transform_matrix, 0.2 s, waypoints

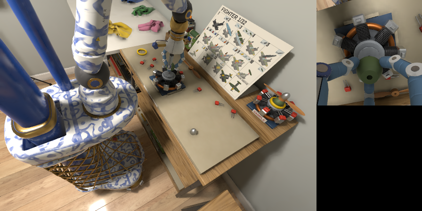R 421 40 977, 0 0 -100, 70 71 0, 38, tips 0 -26 146, 24 13 146, -24 14 146. Base. Camera 37 -445 1451, 35 49 -80, 88 -47 10
matrix: -0.714 0.700 0.000 0.421 0.700 0.714 0.000 0.040 0.000 0.000 -1.000 0.977; gripper: 0.038; thumb: 0.000 -0.026 0.146; index: 0.024 0.013 0.146; middle: -0.024 0.014 0.146
base: 0.000 0.000 0.000

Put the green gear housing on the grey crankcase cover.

matrix: -0.714 0.700 -0.001 0.421 0.700 0.714 0.001 0.039 0.001 0.000 -1.000 0.976; gripper: 0.023; thumb: 0.000 -0.019 0.144; index: 0.013 0.008 0.142; middle: -0.013 0.008 0.142
